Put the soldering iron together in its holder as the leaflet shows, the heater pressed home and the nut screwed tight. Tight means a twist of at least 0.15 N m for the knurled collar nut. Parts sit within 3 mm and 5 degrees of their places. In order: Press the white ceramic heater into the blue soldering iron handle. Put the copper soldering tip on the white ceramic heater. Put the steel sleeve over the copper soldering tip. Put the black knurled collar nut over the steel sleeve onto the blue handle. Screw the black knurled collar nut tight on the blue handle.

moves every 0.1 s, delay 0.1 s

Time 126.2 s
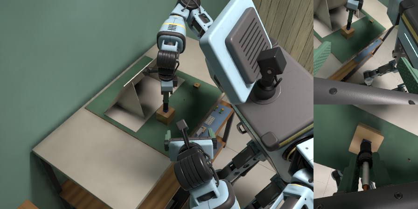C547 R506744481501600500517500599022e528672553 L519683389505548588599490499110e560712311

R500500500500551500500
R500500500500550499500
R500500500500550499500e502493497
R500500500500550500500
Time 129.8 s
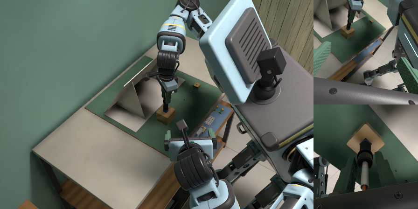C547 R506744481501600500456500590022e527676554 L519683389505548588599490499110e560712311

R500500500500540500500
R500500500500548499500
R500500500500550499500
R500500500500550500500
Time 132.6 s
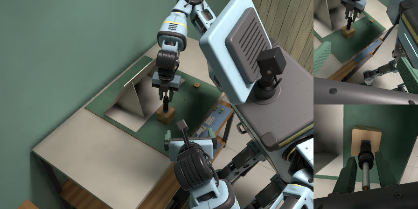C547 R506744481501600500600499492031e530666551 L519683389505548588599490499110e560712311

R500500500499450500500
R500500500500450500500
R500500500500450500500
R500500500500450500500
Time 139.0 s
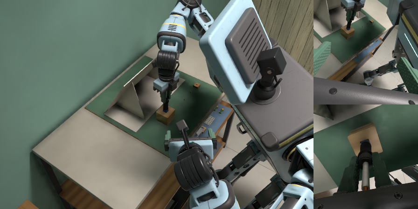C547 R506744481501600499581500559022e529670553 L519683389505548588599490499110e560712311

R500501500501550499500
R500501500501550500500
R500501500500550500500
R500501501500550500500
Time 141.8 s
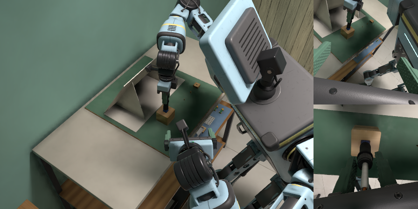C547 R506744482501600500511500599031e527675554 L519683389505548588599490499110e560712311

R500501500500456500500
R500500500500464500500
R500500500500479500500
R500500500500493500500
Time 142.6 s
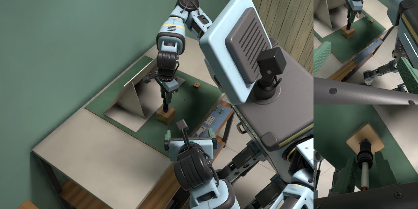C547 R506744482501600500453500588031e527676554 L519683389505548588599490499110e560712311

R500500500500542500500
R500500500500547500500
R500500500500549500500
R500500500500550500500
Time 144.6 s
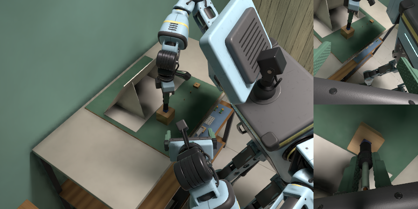C547 R506744481501600500511500401022e533655545 L519683389505548588599490499110e560712311

R500500501500460500510
R500500501500453500500
R500500500500450500500
R500500500500450500500
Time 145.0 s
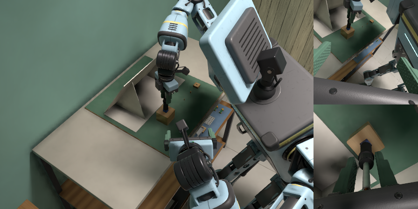C547 R506744482501600500566499425032e531662549 L519683389505548588599490499110e560712311

R500500500500450500500
R500500500500450500500
R500500500500450500500
R500500500500450500500
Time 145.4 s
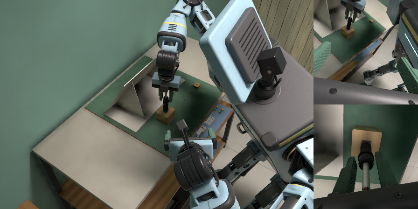C547 R506744482501600500600499493032e529668551 L519683389505548588599490499110e560712311

R500500500500451500500
R500500500499450500500
R500500500500450500500
R500500500500450500500
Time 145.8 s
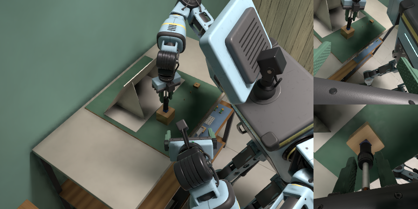C547 R506744482501600500577499564032e528672553 L519683389505548588599490499110e560712311

R500500500500450500500
R500500500500450500500
R500500500500450500500
R500500500500451500500
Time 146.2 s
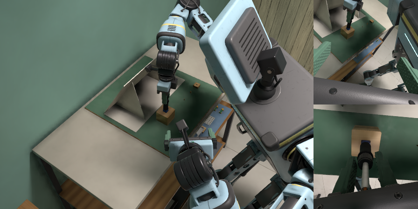C547 R506744481501600500511500599032e527675554 L519683389505548588599490499110e560712311

R500500500500456500500
R500500500500466500478
R500501500500495500500
R500500500500525500500
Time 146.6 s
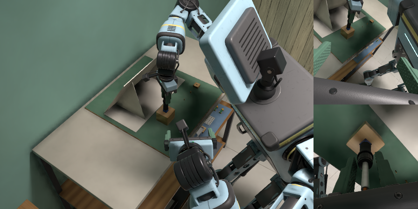C547 R506744481501600500456500590022e527676554 L519683389505548588599490499110e560712311

R500500500500542500500
R500500500500549500500
R500500500500552500500
R500500500500553500500e502496499
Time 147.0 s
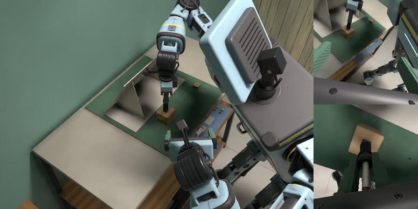C547 R506744481501600500519500598021e528673553 L519683389505548588599490499110e560712311

R500500500500552500500
R500500501500552500500
R500500501500552500500
R500500500501552500500
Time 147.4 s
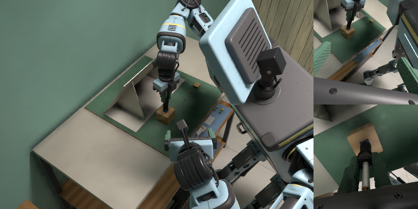C547 R506744481501600500584499554021e529671553 L519683389505548588599490499110e560712311

R500500500501552500500
R500500501500553500500
R500500501500553500500
R500500501500552500500
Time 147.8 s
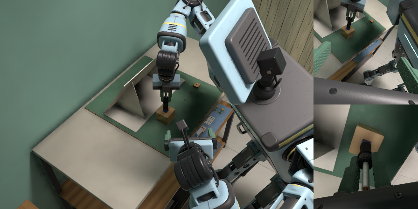C547 R506744481501600500597499478021e530665550 L519683389505548588599490499110e560712311

R500500500500547500500
R500500500500539499500
R500500500500530499500
R500500500500520500500
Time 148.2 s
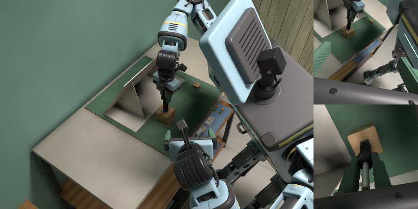C547 R506744481501600500565499424021e532660548 L519683389505548588599490499110e560712311

R500500500500512500500
R500500500500508500500
hold
hold
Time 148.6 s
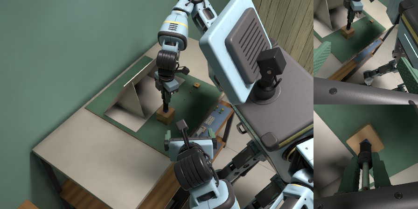C547 R506744481500600500552500415021e532659547 L519683389505548588599490499110e560712311

R500500500500501500515
R500500500500501500514
hold
hold
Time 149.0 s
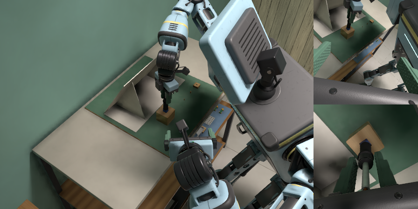C547 R506744481500600500552500414035e532659547 L519683389505548588599490499110e560712311

R500498500500502500511
R500491500499508500500
R500483500498516500500
R500476500497526500500
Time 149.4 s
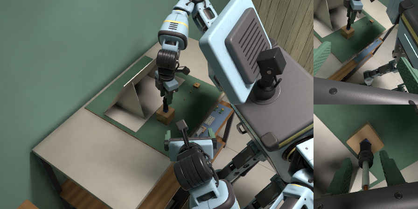C547 R506742481500600499543499410046e535658548 L519683389505548588599490499110e560712311

R500472500496534499500
R501472502495537499500
R501474503494537499500
R502476506494537498500
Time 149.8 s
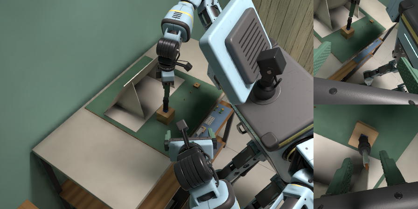C547 R506730482499600492493492401046e545655551 L519683389505548588599490499110e560712311

R502478508495536497500
R503480511495536496500
R504483514494537495500
R504487517494537495500
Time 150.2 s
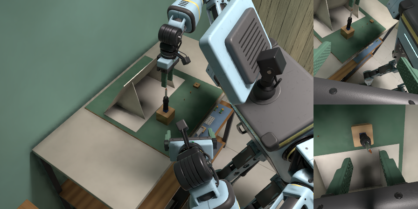C547 R507720486497599485440486421046e558653554 L519683389505548588599490499110e560712311

R505490520494536495500
R505493521494536494500e531506508
R506496523493536493500e527512510
R506499526493535492500e527515511
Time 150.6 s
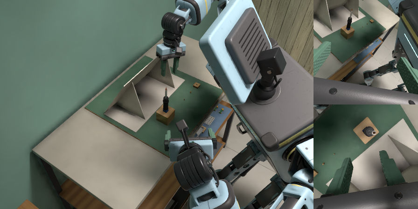C547 R509716495494597477406487468046e572655557 L519683389505548588599490499110e560712311

R506500527494534492500e526519512
R507501526495531492500e525517509
R506501523495525494500e521515506
R504501514497514496500e512510504
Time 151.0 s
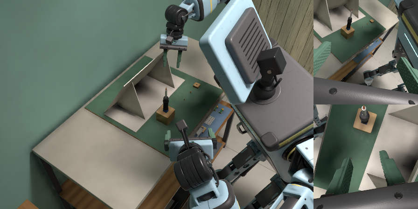C547 R512716506493595471402498517046e584663561 L519683389505548588599490499110e560712311

hold
hold
hold
R500500500
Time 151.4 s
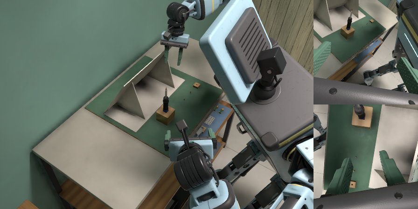C547 R513717508493595470403501525046e584664562 L519683389505548588599490499110e560712311

hold
hold
hold
hold
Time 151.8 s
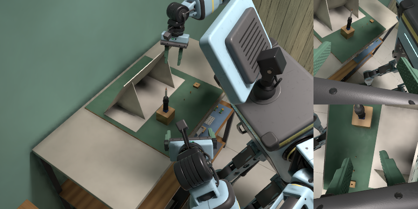C547 R513717508493595470403500525046e584664562 L519683389505548588599490499110e560712311

hold
hold
hold
hold
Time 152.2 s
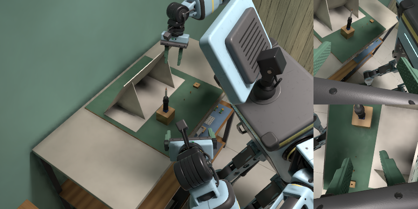C547 R513717508493595470403500525046e584664562 L519683389505548588599490499110e560712311

done
